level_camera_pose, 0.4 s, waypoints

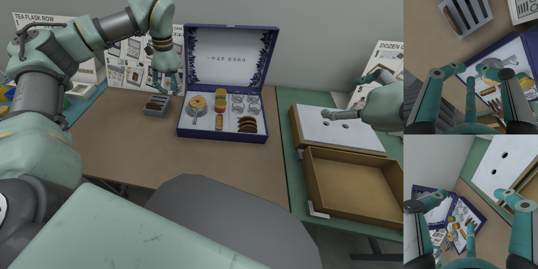R 376 272 301, 16 63 76, -16 78 -61, 95, tips 0 -56 147, 49 28 147, -48 28 147. L -116 368 490, -1 100 -4, 21 4 98, 22, tips 0 19 147, 17 -9 146, -16 -9 146. Base. Head 22 52. Camera 521, 0 79 61, 100 0 0
R594568325516563576484578439095t500500500i500500500m500500500 L471592372499600496521504598022t500500500i500500500m500500500 B500500500 E500500

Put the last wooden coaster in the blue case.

R594568325516563576484578439096t500500501 L450598377499600497521503598022 E501500
